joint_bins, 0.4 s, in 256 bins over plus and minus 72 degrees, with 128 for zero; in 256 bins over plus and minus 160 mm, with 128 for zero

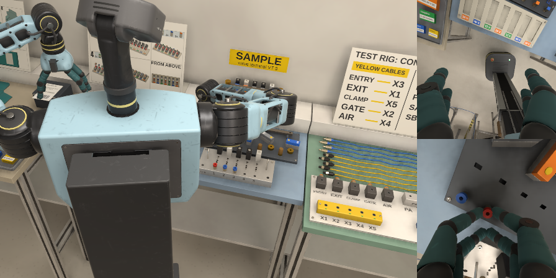R joints 62 49 -84 92 -109 75 -56, 478 -240 25, 0 0 -100, 18 -98 0, 9, tips 18 -11 131, 19 14 131, -19 6 129, -19 -7 129. L joints 104 61 -78 124 -70 106 -23, 362 204 341, 0 0 -100, 0 -100 0, 112, tips 19 66 131, 19 -66 131, -19 -66 131, -19 66 131. Torso joints 799. Base. Camera -620 -89 992, 75 -11 -66, -11 -99 4

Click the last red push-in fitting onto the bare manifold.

134 141 133 147 134 139 131 0 128 127 128 128 129 128 128 129 128 128 127 128 128 128 128 128 128 128 128 255 128 128 128 128 128 128 128 128 128 128 128 128 128 128 128 128
